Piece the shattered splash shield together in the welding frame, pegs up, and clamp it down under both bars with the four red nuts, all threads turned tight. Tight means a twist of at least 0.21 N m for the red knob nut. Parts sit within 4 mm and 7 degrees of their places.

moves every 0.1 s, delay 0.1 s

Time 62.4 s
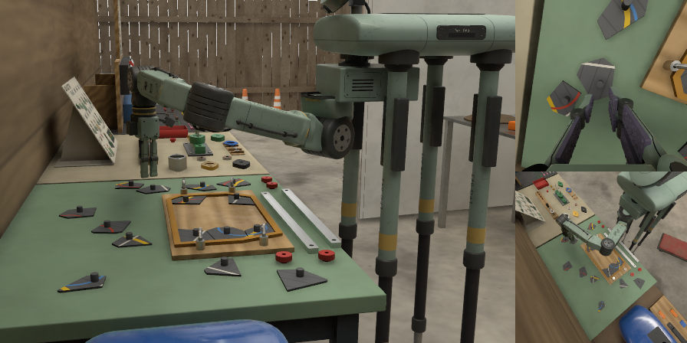C513 R424593651500600500552500415025e473540576

R509520506
R505518503
R501514501
R500508500
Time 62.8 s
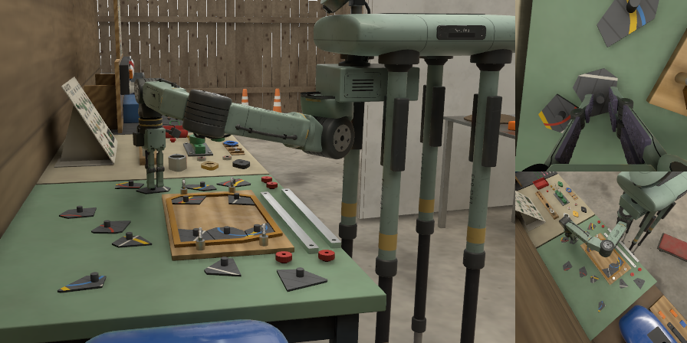C513 R427601653500600500552500414025e472544575

hold
hold
R500501500500500500490
R500501500500500500490
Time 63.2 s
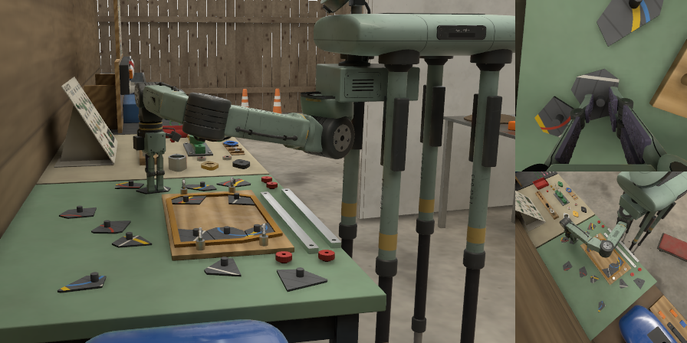C513 R427603653500600500552500414025e472545575

R500501500500500500476
hold
hold
hold
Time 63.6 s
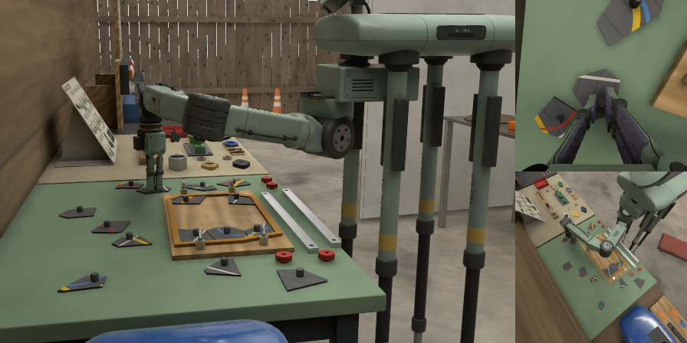C513 R427603653500600500552500414012e472545575

hold
R500500500
R500495500e501493501
R500486500
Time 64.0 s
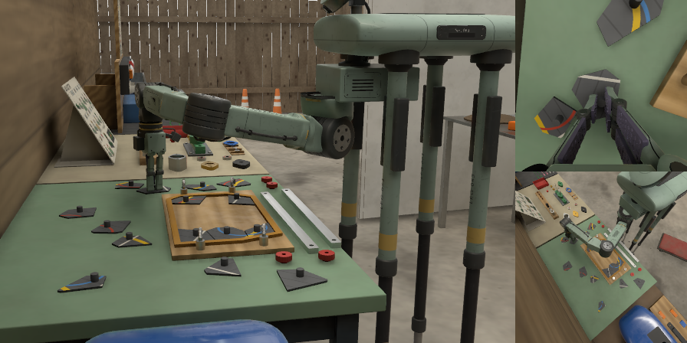C513 R427603653500600500552500415011e472545575

R502474496
R504466490500502500500
R509466479500505500500
R515475465500507500500e526490475
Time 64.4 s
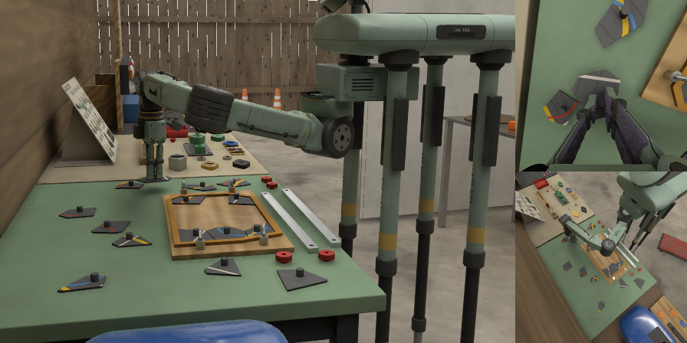C513 R428593651499600500551500414011e475540574

R520485454500509499500
R523494447499511499500
R524500445499512499500
R524501445500513499500e546510465
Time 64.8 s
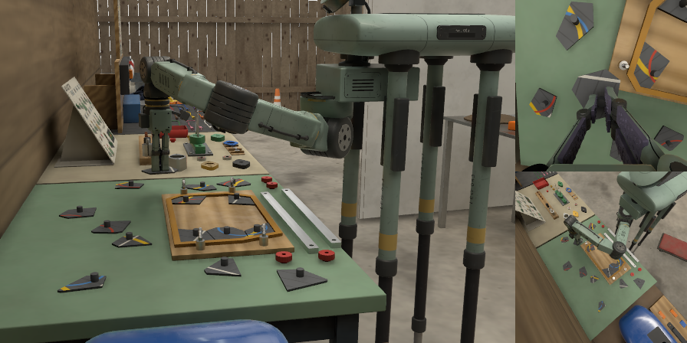C513 R436585633499600500539500408011e488539560

R524500444500513499500e553497470
R524500444499512499500e554498474
R524500444499512500500e553504478
R524501445500512500500e557498483
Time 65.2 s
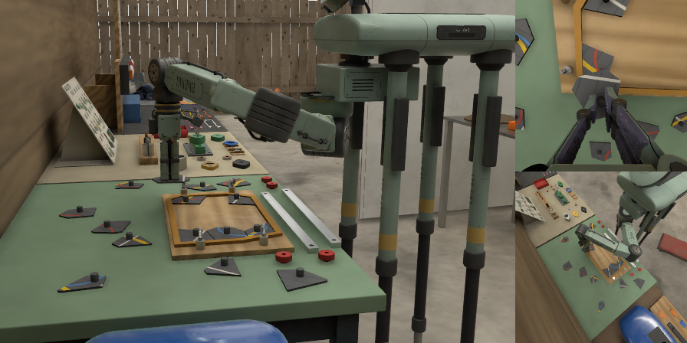C513 R447585608499600500521500402011e511541546

R524501444500512499500e555500487
R524500445499512499500e551497493
R523500446499511499500e549497496
R522500450499511500500e543502498
